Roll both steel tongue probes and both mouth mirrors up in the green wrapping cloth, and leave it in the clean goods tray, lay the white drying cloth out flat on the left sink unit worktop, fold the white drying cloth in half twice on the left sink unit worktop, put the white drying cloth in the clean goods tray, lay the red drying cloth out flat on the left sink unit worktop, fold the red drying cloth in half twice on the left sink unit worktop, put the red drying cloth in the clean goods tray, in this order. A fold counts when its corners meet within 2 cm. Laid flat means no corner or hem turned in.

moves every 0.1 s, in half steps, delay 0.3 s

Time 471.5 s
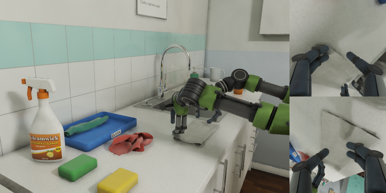C514 R569583497458587474591539485040t500471645i512528647m488528646e684551467 L532583470491591541481458589040t500529646i512472646m488472647e612544384

R501508498 L497510498
R501506498 L500508497
hold
hold
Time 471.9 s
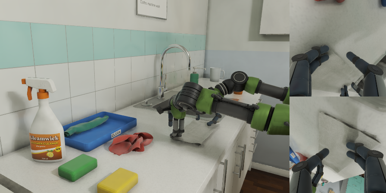C514 R569585497459587474591539485040t500471645i512528647m488528646e684551467 L530585470491591541481458589040t500529646i512472646m488472647e611544384

Ri500501500 Lm500499500
hold
Ri500502500
L502500501499500504500
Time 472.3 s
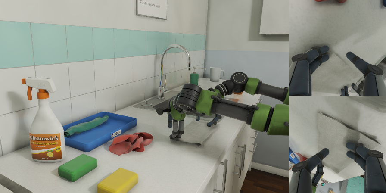C514 R569585497459587474591539485039t500471645i512527646m488528646e684551467 L530586470491591541481458589039t500529646i512472646m488473646e611544384

L503498500496494515500m500498501
Ri500503501 L506498499493488528500
L508498499491482537500
R504500498 L510498500492482539500m500497501
R508500493 L504498508494488531500
R513500487500498500500i500503501 L496498515
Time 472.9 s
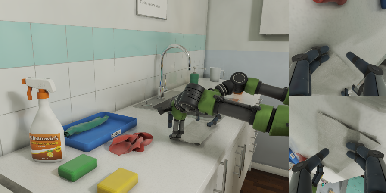C514 R569585497459587474591539485039t500471645i512527646m488528646e684551467 L530586470482590538481458589039t500529646i512472646m488473646e616546383

R518500481 L489500524498500509500m500496501
R519500476500496500500 L485500532
R521500473i500504501 L486502537502504501500
R521500471500496500500 L487502538502504501500
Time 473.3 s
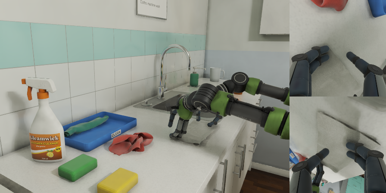C514 R570585496459587474591539485039t500471645i512527646m488528646e685551466 L530585471466588534482458589039t500529646i512472646m488473647e620548383

R522500469500496500500 L491502541500504500500
R519500469500496500500 L493502541500504500500
R515500471500496500500i500504501 L496502538500504500500m500496501
R511500476 L498502534500504500500
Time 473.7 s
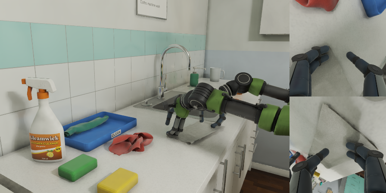C514 R573585491459587473591539487039t500471645i512527646m488528646e689552463 L528585477465587535484458589040t500529646i512472646m488473647e616545387

R508500483i500505501 L500502523
hold
hold
hold
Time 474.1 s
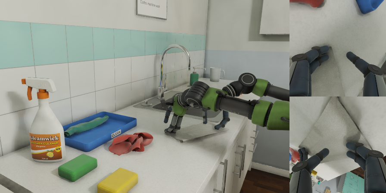C514 R576585487460587473592539489039t500471645i512527646m488528646e691553462 L527585483466587535486459590040t500529646i512472646m488472647e613542391

hold
R505502491499498502500 L503502510502502501500
R507502485 L502502520
R509502476500498500500 L505502529500504500500
R508500473500496500500i500505502 L507502536500504500500
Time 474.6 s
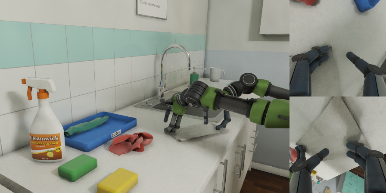C514 R576585486460587473592539489040t500471645i512528646m488528646e692553461 L527585484466587535486459590040t500529646i512472646m488472647e613542392

R508500471 L509502543501504498500
R508500468500496500500 L513502548501504498500
R506502467500496500500 L517502549500506500500
R504502465 L520502552502506501500
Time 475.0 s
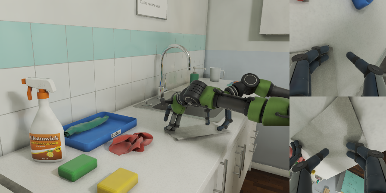C514 R577585483460587472592539491040t500471645i512528647m488528646e693554460 L527585489467587536488459590040t500529646i512472646m488472647e611540395

R503502464499496502500i500505501 L525502553502506501500
R500502464499496502500 L527502552
R496502466499496502500 L533504552500506500500
R495502468500496500500 L536504551500506500500
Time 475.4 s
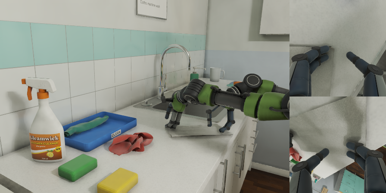C514 R578585478461588471592539493040t500471645i512528647m488528646e695554459 L530585497468587537490458590040t500529646i512472646m488472647e610537400

R492502471500496500500i500505500 L538504548500506500500
R493502474500496500500 L540504547501506498500
R491502475500496500500 L541502542
R489502479497496500500 L539502538501504498500
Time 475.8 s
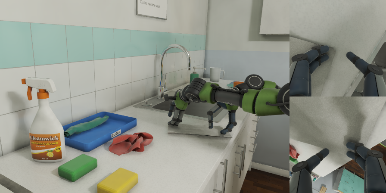C514 R577585473461587471592539495040t500471645i512528647m488528646e695554458 L534585506469587538493458591040t500529646i512472646m488472647e610534405

R489502481497496500500 L538502533500504500500
R490500484 L535502527500504500500m500497501
R493498489500498500500 L525496517
R496494492 L515490510
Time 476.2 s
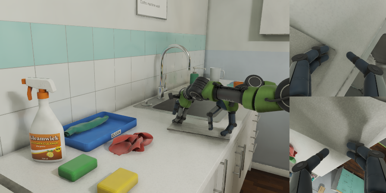C514 R576585469462587469592539497040t500471645i512528646m488528646e694554458 L540585512470587539495458591040t500529646i512472646m488472647e612533408

R498486496 L507478501
R500480497 L502468491500502500500
R501476498i500500501 L495462468497510498500m500501500
R506474499503500500500i500497500 L489464440492516494500m500502499
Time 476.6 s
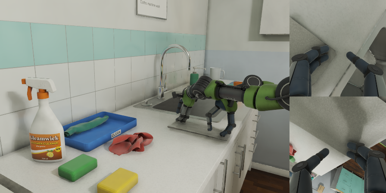C514 R575585468463587469592538498041t500471645i512530647m488528646e693554458 L544585515471588539496459591041t500529646i512472646m488470647e613533409

R514476501508500499500i500496499 L483466418489522491500
R525476504514502498500 L480466405489526489500
R532478508520504498500 L481468401487528487500m500501500
R537478509522504497500i500499500 L480468400487528487500
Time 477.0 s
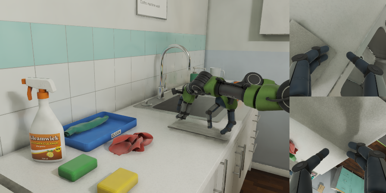C514 R575581468463588469592538498041t500471645i512531647m488528646e693554458 L543579510475589538501461592040t500529646i512472646m488471647e612535405

R541480509524504496500 L480468400486528489500
R541480509524504496500 L480468400486528489500
R540480511525504497500 L480468400486528489500
R540480511524504496500 L480468403486528489500
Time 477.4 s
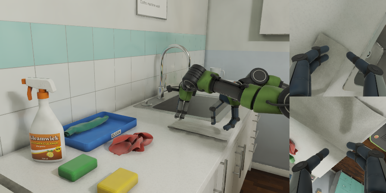C514 R580578470464591479593537500040t500471645i512528646m488528646e698555456 L540575494486593535512467594040t500529646i512472646m488472647e608536398

R534482509520502498500 L482470417489524489500
R528486507515502497500 L486476433490520490500
R518492504 L492486458
R512494501506502499500
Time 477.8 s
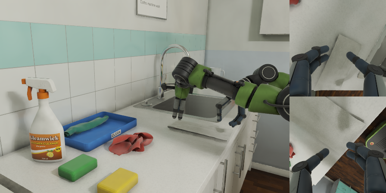C514 R586575472465594493594535503040t500471645i512528646m488528646e702555454 L536570478496596529525473593040t500529646i512472646m488472647e602535394

hold
hold
hold
hold
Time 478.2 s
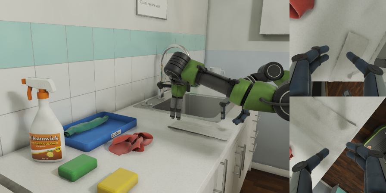C514 R589574472466594498594534504040t500471645i512528646m488528646e704555454 L535568472501597526530475592040t500529646i512472646m488472647e599534393

L511482489501500506500
R500500500 L523464480501502511500
L539438467504502521500
L552420457506504525500
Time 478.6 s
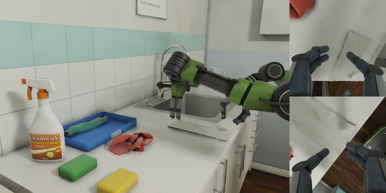C514 R589574472466594498594534504040t500471645i512528646m488528646e704555454 L535567471501597526531475592040t500529646i512472646m488472647e600534393

L558406449508504529500
L562402444506504531500
L562400444506504531500
L561404446506504531500
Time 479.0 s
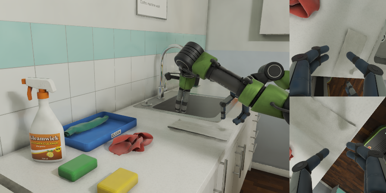C514 R589574473466594498594534504040t500471645i512528646m488528646e704555454 L541556465489595529535476591040t500529646i512472646m488472647e607540388

L554416454506502528500
L544434464504502521500
L529458477
L514478488501502506500
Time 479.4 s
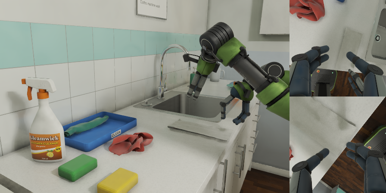C514 R589574473466594498594534504040t500471645i512528646m488528646e704555454 L550540457473590533541479589040t500529646i512472646m488472647e615546383

hold
hold
hold
hold
